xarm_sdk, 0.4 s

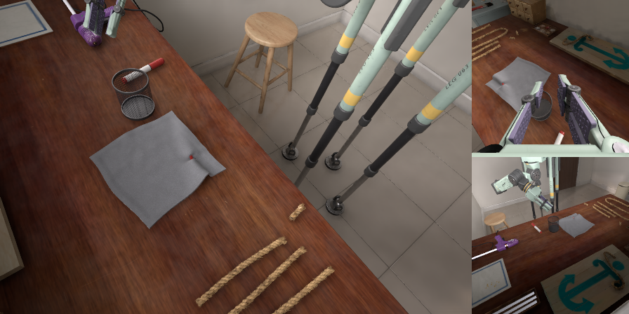R 715 320 967, 7 78 -62, 100 -9 0, 26. Camera 409 791 1312, 0 -54 -84, -98 -16 10
arm.set_servo_cartesian([715.3, 319.8, 966.9, -179.9, -51.8, 85.0])
arm.set_gripper_position(181)

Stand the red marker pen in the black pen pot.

arm.set_servo_cartesian([720.9, 300.5, 947.7, -177.1, -39.3, 76.9])
arm.set_gripper_position(228)
